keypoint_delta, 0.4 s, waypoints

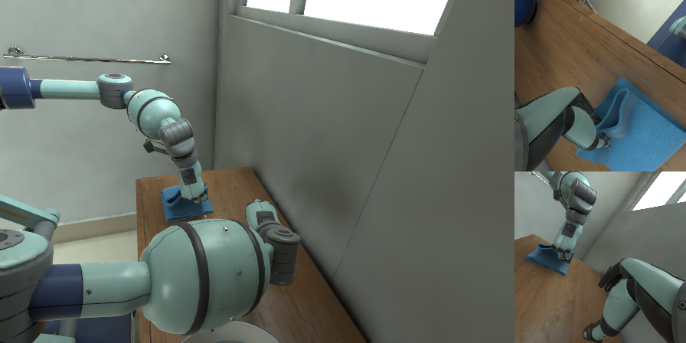R 37 440 434, -4 90 42, -11 -43 90, 70, tips 15 4 124, 21 89 125, 4 89 125, -12 90 122. L -131 497 625, 9 78 62, -31 -57 76, 1, tips 16 -32 126, 20 -47 125, 5 -48 126, -13 -47 122. Camera 548, 6 53 84, 99 -11 0

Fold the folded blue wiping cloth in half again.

R500500500501502496500498504t500500500i500500500m500500500r500500500 L506505491502503496500498503t501478493i500509497m500506497r500500500
